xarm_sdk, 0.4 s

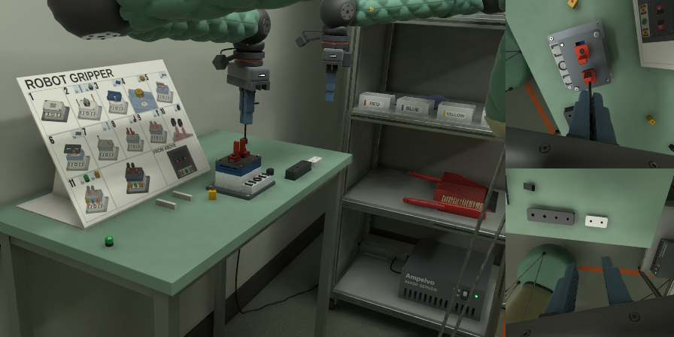R 667 -54 991, 0 0 -100, 68 -73 0, 30. L 677 203 958, 0 0 -100, 99 -10 0, 3. Base. Camera -242 906 1224, 74 -59 -32, -61 -79 4
right.set_servo_cartesian([666.5, -54.0, 990.8, 179.8, -0.1, 42.8])
right.set_gripper_position(233)
left.set_servo_cartesian([676.5, 202.5, 958.3, 179.8, -0.1, 84.2])
left.set_gripper_position(26)
base.move(0.0, 0.0, 0.0)

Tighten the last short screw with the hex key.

left.set_servo_cartesian([676.6, 203.4, 951.7, 179.8, -0.1, 84.0])
left.set_gripper_position(0)
